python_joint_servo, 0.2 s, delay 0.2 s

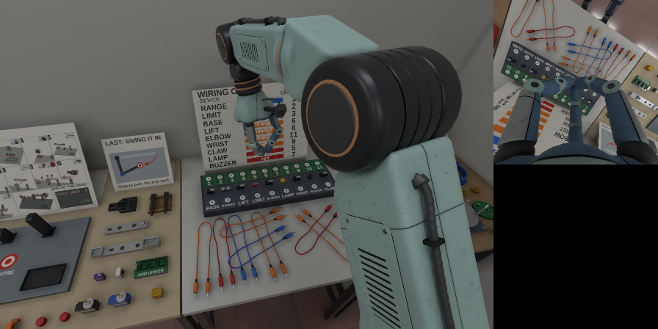R joints -12 28 68 -8 95 -77, 483 71 317, -30 -17 -94, -2 98 -17, 3, tips 0 -13 143, 7 3 142, -7 3 142. Torso joints 274. Base. Camera 52 195 725, 68 -13 -72, -19 -98 0
arm.servo_j([-0.206, 0.490, 1.188, -0.137, 1.661, -1.346])
arm.gripper.move(0.003)
arm.move_thumb(0.000, -0.013, 0.143)
arm.move_index(0.007, 0.003, 0.142)
arm.move_middle(-0.007, 0.003, 0.142)
torso.move(0.274)
base.move(0.000, 0.000, 0.000)

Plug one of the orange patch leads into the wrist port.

arm.servo_j([-0.206, 0.489, 1.147, -0.141, 1.679, -1.348])
arm.gripper.move(0.022)
arm.move_thumb(0.000, -0.019, 0.147)
arm.move_index(0.017, 0.010, 0.146)
arm.move_middle(-0.016, 0.009, 0.146)
torso.move(0.242)
